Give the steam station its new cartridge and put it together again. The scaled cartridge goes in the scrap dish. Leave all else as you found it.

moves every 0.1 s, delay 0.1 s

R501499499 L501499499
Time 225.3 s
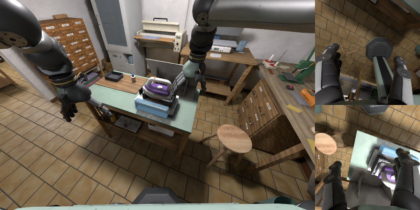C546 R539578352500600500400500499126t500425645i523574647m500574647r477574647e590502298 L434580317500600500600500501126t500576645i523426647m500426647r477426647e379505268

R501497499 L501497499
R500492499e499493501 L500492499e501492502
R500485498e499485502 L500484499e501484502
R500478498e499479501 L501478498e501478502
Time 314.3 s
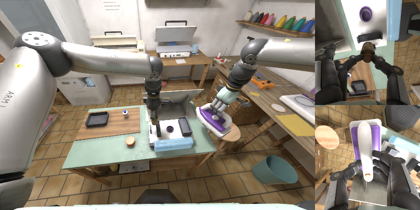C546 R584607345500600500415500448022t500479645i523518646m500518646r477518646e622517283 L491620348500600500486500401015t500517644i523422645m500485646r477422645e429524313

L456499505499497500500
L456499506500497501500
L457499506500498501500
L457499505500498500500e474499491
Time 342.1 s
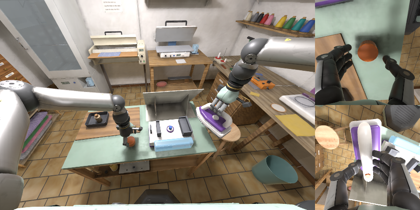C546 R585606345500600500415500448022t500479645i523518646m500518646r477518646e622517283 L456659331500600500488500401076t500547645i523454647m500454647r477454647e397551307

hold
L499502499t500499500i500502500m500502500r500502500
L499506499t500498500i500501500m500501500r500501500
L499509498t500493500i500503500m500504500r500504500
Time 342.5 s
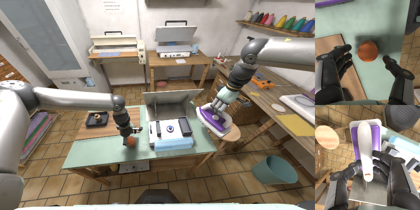C546 R585606345500600500415500448022t500479645i523518646m500518646r477518646e622517283 L456660332500600500488500401075t500547645i523455647m500455647r477455647e397551307

L499511498t500501500i500500499m500501500r500501500
L499512499t500496500i500503500m500503500r500503500
L498512499t500501500i500501500m500499500r500499500
L498511498i500500501m500499500r500499500e504506502
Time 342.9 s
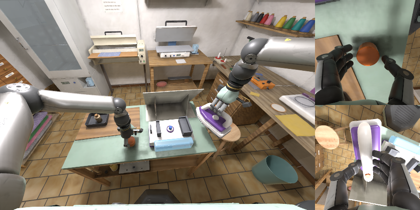C546 R585606345500600500415500448022t500479645i523518646m500518646r477518646e622517283 L456664331500600500488500401071t500545645i523456646m500456647r477456647e398554307

L499509498i500499500m500499500r500499500e506504503
L499507499
L499505499
hold
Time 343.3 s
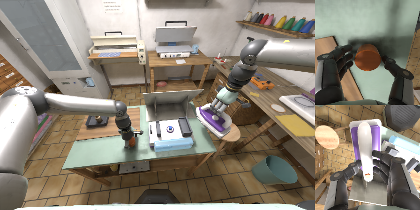C546 R585607345500600500415500448022t500479645i523518646m500518646r477518646e622517284 L456670331500600500488500401071t500545645i523456647m500456647r477456647e399557308

hold
hold
Lt500497500i500504500m500503500r500504500
Lt500495500i500505500m500505500r500505500
Li500505500r500505500
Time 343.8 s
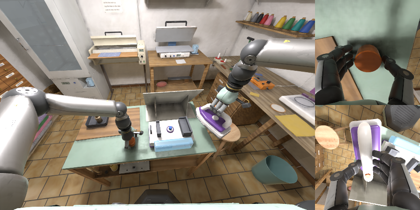C546 R585607345500600500415500448022t500479645i523518646m500518646r477518646e622517284 L456670331500600500488500401069t500544645i523458646m500457647r477458647e399557308

Lt500495500i500505500m500505500r500505500
Lt500495500i500505500m500505500r500505500
Lt500495500i500505500m500505500r500505500
Lt500495500i500505500m500505500r500505500
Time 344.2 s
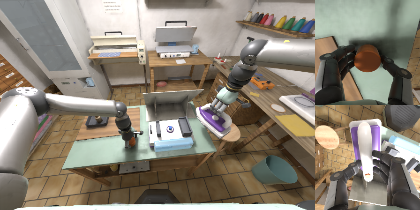C546 R585607345500600500415500448022t500479645i523518646m500518646r477518646e622517284 L456670331500600500488500401058t500539645i523463647m500463647r477463647e399557308

Lt500500499i500505500m500501500r500505500
Li500505500r500505500
Li500505500r500505500
Li500505500r500505500
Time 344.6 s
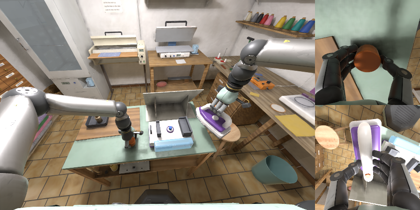C546 R585607345500600500415500448022t500479645i523518646m500518646r477518646e622517284 L456670331500600500488500401057t500538645i523469647m500463647r477469647e399557308

Li500505500r500505500
Li500505500r500500499
Li500505500r500499500
Lt500500501i500502500
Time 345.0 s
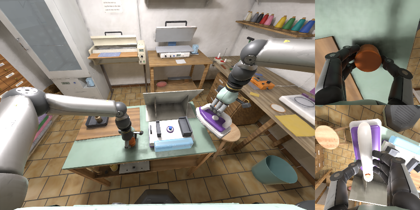C546 R585607345500600500415500448022t500479645i523518646m500518646r477518646e622517284 L456670331500600500488500401058t500539644i523474647m500464647r477471646e399557308

Lt500492499i500503499m500504499r500505499
Lt500483497i500507498m500509499r500510498
Lt500476495i500511497m500512498r500513497
Lt500478495i500511497
Lt500478495i500513497m500512498r500512498
hold
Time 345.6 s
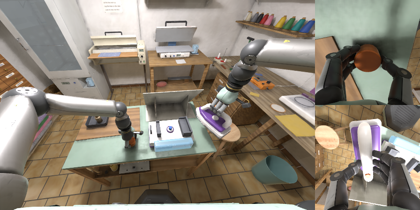C546 R585607345500600500415500448022t500479645i523518646m500518646r477518646e622517284 L456670331500600500488500401053t500536644i523475647m500466646r477473646e399557308

Lr500512497
hold
hold
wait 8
L499491499
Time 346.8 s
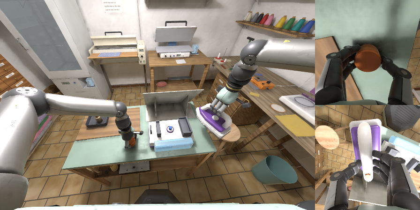C546 R585607345500600500415500448022t500479645i523518646m500518646r477518646e622517284 L456670331500600500488500401053t500536645i523475647m500466646r477473646e399557308

L500481499
L502472499
L504467499
L506465501e503479501
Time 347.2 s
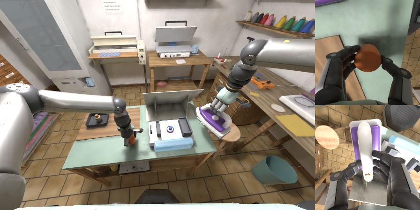C546 R585607345500600500415500448022t500479645i523518646m500518646r477518646e622517284 L457660332500600500488500401053t500536645i523475647m500466646r477473646e397552307

L509465501
L513467501
L516469502
L518472503
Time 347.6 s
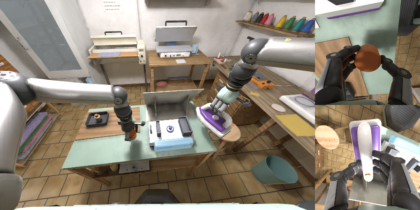C546 R585606345500600500415500448022t500479645i523518646m500518646r477518646e622517283 L461646333500600501488501401053t500536645i523475647m500466646r477473646e399544307

L521474504
L525478505e523487509
L529483506e529489511
L531486508
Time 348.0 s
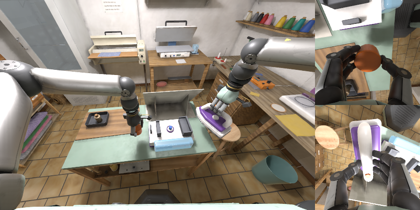C546 R585606345500600500415500448022t500479645i523518646m500518646r477518646e622517284 L474635336500600500488500401053t500536645i523475647m500466646r477473646e410537312

L531489507e532489509
L532491507e536487508
L532492508e536491507
L532496507e535499507
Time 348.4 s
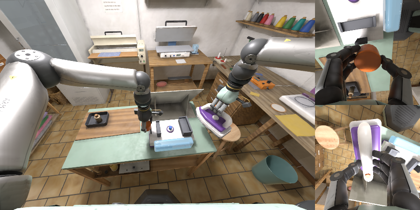C546 R585606345500600500415500448022t500479645i523518646m500518646r477518646e622517283 L488632340499600500488500401053t500536645i523475647m500466646r477473646e424532315

L532498506e534502506
L533500507e535503505
L533501507
L533502507
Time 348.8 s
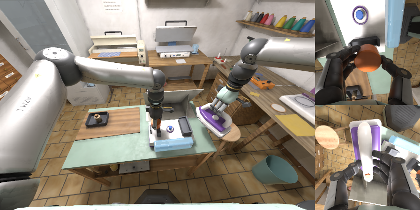C546 R584606345500600500415500448022t500479645i523518646m500518646r477518646e622517283 L500632343499600500488500401053t500536645i523475647m500466646r477473646e435533317

L534503506
L532505505
L531508505
L525515504
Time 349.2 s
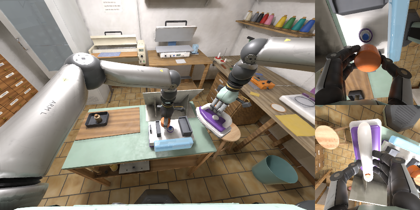C546 R584607345500600500415500448022t500479645i523518646m500518646r477518646e621517283 L515634346499600500488500401053t500536645i523475647m500466646r477473646e450536317

L518522502
L509526500
L502525499
L499519498
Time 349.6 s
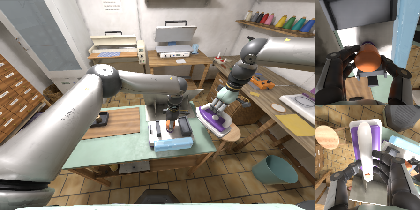C546 R584607345500600500415500448022t500479645i523518646m500518646r477518646e621517283 L522645347499600500488500401053t500536645i523475647m500466646r477473646e461545317

L498513498
L499506498
L499501498
hold
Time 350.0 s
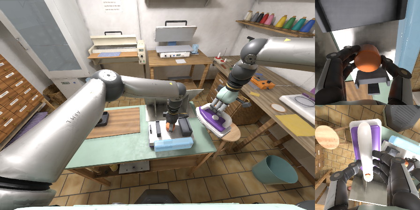C546 R584607345500600500415500448022t500479645i523518646m500518646r477518646e621517283 L522649347500600500488500401053t500536645i523475647m500466646r477473646e461548317

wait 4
L498498498
hold
hold
hold
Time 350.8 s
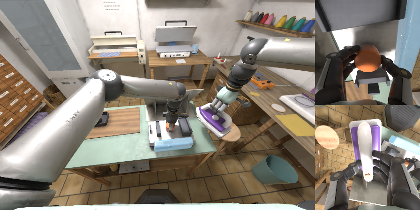C546 R584607345500600500415500448022t500479645i523518646m500518646r477518646e621517283 L522649347500600500488500401053t500536645i523475647m500466646r477473646e461548317

L499500498
L500501497
L500502497
L499502498
L498502498
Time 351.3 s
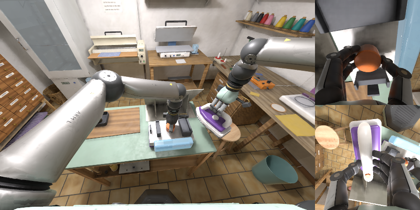C546 R584607345500600500415500448022t500479645i523518646m500518646r477518646e621517283 L522650347500600500488500401053t500536645i523475647m500466646r477473646e461549317

L498502498
hold
hold
L498500497
L498501497
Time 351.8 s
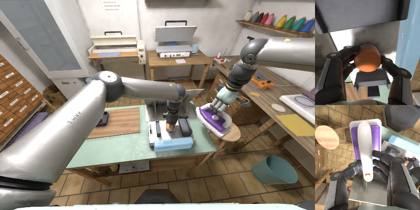C546 R584607345500600500415500448022t500479645i523518646m500518646r477518646e621517283 L522651347500600501488501401053t500536645i523475647m500466646r477473646e461549317

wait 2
L498501498499508500500t500474493i500515495m500514498r500514497
L498501498499516500500t500473492i500516495m500515497
L498501498500519500500
L498501498500520500500
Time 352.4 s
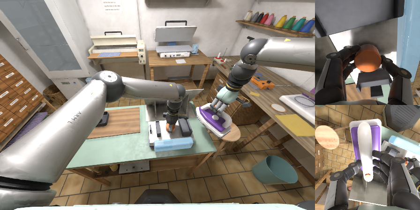C546 R584607345500600500415500448022t500479645i523518646m500518646r477518646e621517284 L523651347500600500474500403053t500536644i523475647m500466646r477474646e461548317

L498501498500520500500r500514496
L498501498500519500500e506494498
L498501498500520500500
L498501498500520500500
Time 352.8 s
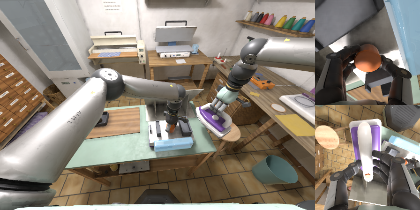C546 R584606345500600500415500448022t500479645i523518646m500518646r477518646e621517284 L523651347500600500447500415052t500536644i523475647m500466646r477474646e463545316

L497501498499519500500
L498501498499519501500
L498501498500520501500
L497501498500520500500
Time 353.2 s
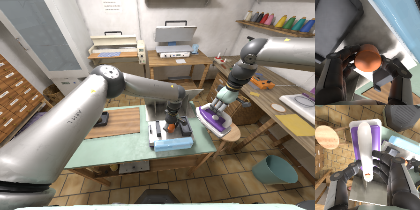C546 R584606345500600500415500448022t500479645i523518646m500518646r477518646e621517284 L523651347500600500428500431052t500536644i523475647m500466646r477474646e464543316

L497501498500520500500e502505500
L497501498500520500500
L497501498500519500500
L497501498500519501500
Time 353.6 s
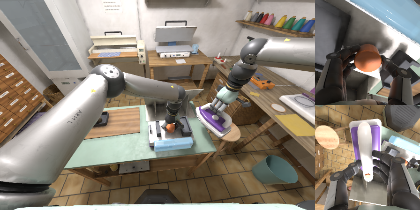C546 R584607345500600500415500448022t500479645i523518646m500518646r477518646e621517284 L523651347500600500409501458052t500536644i523475647m500466646r477474646e463543316

L497501498500519501500e503506500
L497501498500520500500
L497501498499520500500
L497501498500520501500e505504499
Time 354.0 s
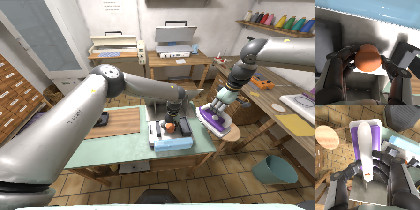C546 R584607345500600500415500448022t500479645i523518646m500518646r477518646e621517284 L523652347501600500401501485052t500536644i523475647m500466646r477474646e463543316

L497501498500519501500
L497501498500519500500
L497501499500520500500
L497501499500520501500e503506500
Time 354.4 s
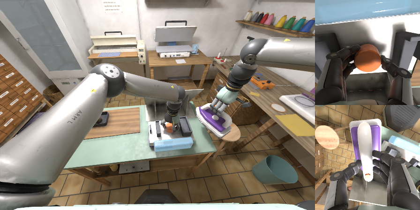C546 R584607345500600500415500448022t500479645i523518646m500518646r477518646e621517284 L523652347500600500401500510052t500536644i523475647m500466646r477474646e463542316

L498501499500520501500
L497501499500519500500
L497501499500519500500e501503500
L497501499500520501500
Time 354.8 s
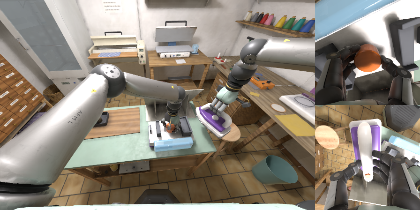C546 R584607345500600500415500448022t500479645i523518646m500518646r477518646e621517284 L523652347501600500409501541052t500536644i523475647m500466646r477474646e463543316

L497501499500520501500
L497501499500520500500e504501499
L497501499500519500500e500508501
L497501499500519500500
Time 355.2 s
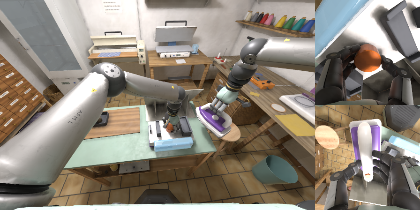C546 R584606345500600500415500448022t500479645i523518646m500518646r477518646e621517284 L522652347500600499425501566052t500536644i523475647m500466646r477474646e463543316

L497501499501519501500
L498501499501520501500e505503499
L497501499500520500500
L497501499500519500500e502504500
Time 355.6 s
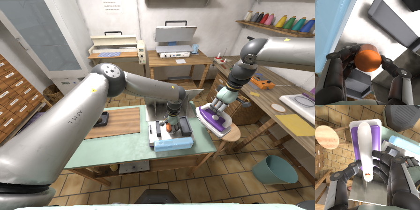C546 R584606345500600500415500448022t500479645i523518646m500518646r477518646e621517284 L523652347500600500443500582052t500536644i523475647m500466646r477474646e464542316

L497501499500519500500
L498501499500519500500e502503500
L498501499501520500500e502506500
L498501499501520500500
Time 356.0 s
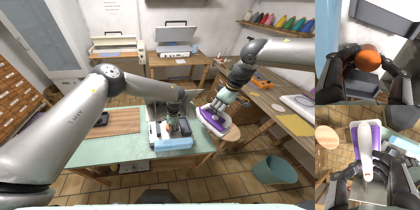C546 R584607345500600500415500448022t500479645i523518646m500518646r477518646e621517284 L523652347500600499469501595052t500536644i523475647m500466646r477474646e464543316

L498501499500520500500
L498501499500519501500e503505500
L498501499501519501500
L498501499500519500500
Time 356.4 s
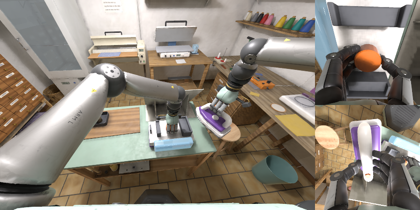C546 R584607345500600500415500448022t500479645i523518646m500518646r477518646e621517284 L522652347500600500498500600052t500536644i523475647m500466646r477474646e464543316

L498501499500520500500e501503500
L498501499501520500500
L498501499500519500500
L498501499500519500500e504501499
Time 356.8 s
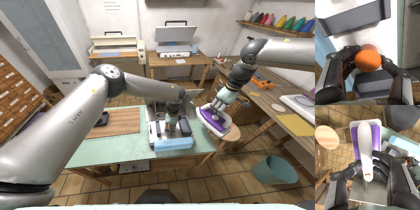C546 R584606345500600500415500448022t500479645i523518646m500518646r477518646e621517284 L522652347500600500529500596052t500536644i523475647m500466646r477474646e464542316

L498501499500520500500e499505501
L498501499501520500500
L498501499501519500500
L498501499500520500500e502505500
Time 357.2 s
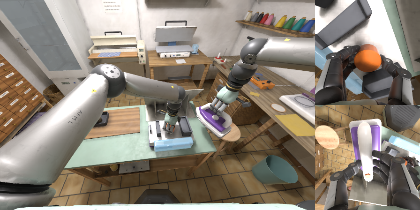C546 R584606345500600500415500448022t500479645i523518646m500518646r477518646e621517284 L522652347500600500552500585052t500536644i523475647m500466646r477474646e464543316

L498501499500520500500e500509501
L498501499500520500500
L498501499500520500500
L498501499500520500500e502503500
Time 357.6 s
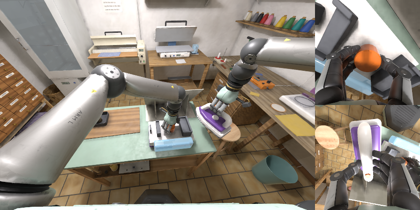C546 R584606345500600500415500448022t500479645i523518646m500518646r477518646e621517284 L522652347500600500574501567052t500536644i523475647m500466646r477474646e464543316

L498501499501519500500
L498501499500519500500
L498501499500519500500e501503500
L498501499500520500500e500509501
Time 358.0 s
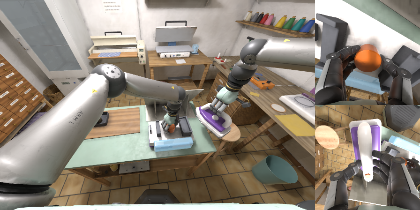C546 R584607345500600500415500448022t500479645i523518646m500518646r477518646e621517284 L522652347499600500592501540052t500536644i523475647m500466646r477474646e464543316

L498501499500520500500
L498501498500519500500
L498501498500519500500
L498501498500520500500e499505501
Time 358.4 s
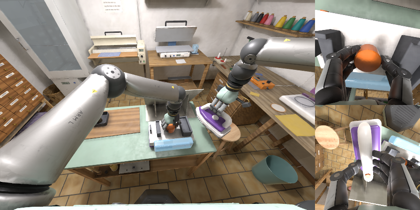C546 R584607345500600500415500448022t500479645i523518646m500518646r477518646e621517284 L522652347499600500599501512052t500536644i523475647m500466646r477474646e465542316

L498501498500520500500
L498501499500520500500
L498501498500520500500e502505500
L498501498500520499500
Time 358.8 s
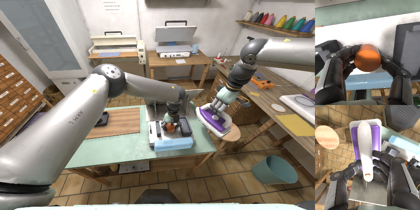C546 R584607345500600500415500448022t500479645i523518646m500518646r477518646e621517284 L522652347499600500599501483052t500536644i523475647m500466646r477474646e464543316

L498501498500519499500
L499501498500519500500
L499501498500520500500e503506500
L498501498500520500500
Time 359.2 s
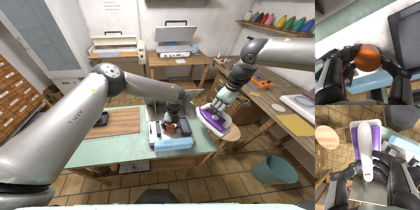C546 R584606345500600500415500448022t500479645i523518646m500518646r477518646e621517284 L522652347499600500590501456052t500536644i523475647m500466646r477474646e464543316

L498501498500520500500
L498502498500520500500
L498501498500519500500
L498501498500519500500
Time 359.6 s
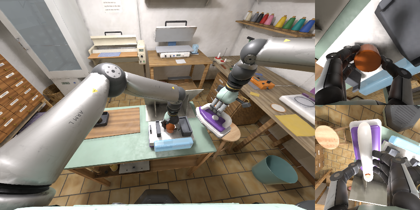C546 R584607345500600500415500448022t500479645i523518646m500518646r477518646e621517284 L522652347500600500574501432052t500536644i523475647m500466646r477474646e465541315

L498501498500520500500
L498501498500519500500
L498501498500512500500
hold
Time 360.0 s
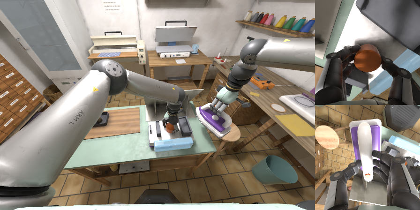C546 R584607345500600500415500448022t500479645i523518646m500518646r477518646e621517284 L522652347500600501553501415052t500536644i523475647m500466646r477474646e466539315

hold
Lt500479495i500512496m500511498r500510498
Lt500493499i500504499m500504500r500504500
Lt500501500i500499500m500499500r500499500
hold
Li500499500m500499500r500499500
Lt500501500i500499500m500499500r500499500
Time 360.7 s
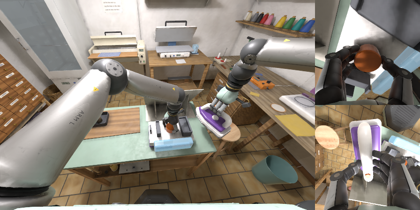C546 R584607345500600500415500448022t500479645i523518646m500518646r477518646e621517284 L522652347500600500552501414056t500538644i523473647m500464646r477472647e466539315

Lt500502500i500497500m500497500r500497500
Lt500507500i500491500m500493500r500491500
Lt500510500i500483499m500491500r500485500
Lt500507500i500486500m500494500r500488500
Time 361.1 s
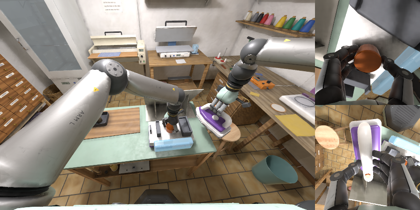C546 R584607345500600500415500448022t500479645i523518646m500518646r477518646e621517284 L522653347499600500551501414067t500543645i523465647m500459647r477464647e466539315

Lt500503500i500491500
Li500497500m500501500
Lt500498500m500501500
hold
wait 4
